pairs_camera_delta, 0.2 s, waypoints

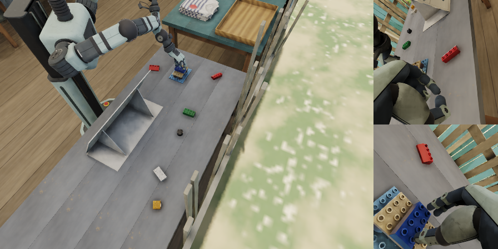R -43 -351 1225, -1 52 85, 89 39 -23, 37, tips 13 17 107, 21 66 109, 6 67 107, -8 34 55. L -198 -582 1302, -1 52 85, -18 -84 51, 0, tips 15 -31 90, 15 -48 92, 6 -36 62, -8 -34 55. Base. Camera 945, 1 -52 -86

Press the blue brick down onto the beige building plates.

R: position x=+0 y=+0 z=-1 grip=+38 thumb thumb_x=+0 thumb_y=-22 thumb_z=-3 index index_x=-1 index_y=+18 index_z=-3 middle middle_x=+0 middle_y=+18 middle_z=-2 ring ring_x=+0 ring_y=+0 ring_z=+0 | L: position x=+0 y=+0 z=+0 grip=+1 thumb thumb_x=+0 thumb_y=+0 thumb_z=+0 middle middle_x=+0 middle_y=+0 middle_z=-1 ring ring_x=+0 ring_y=+0 ring_z=+0
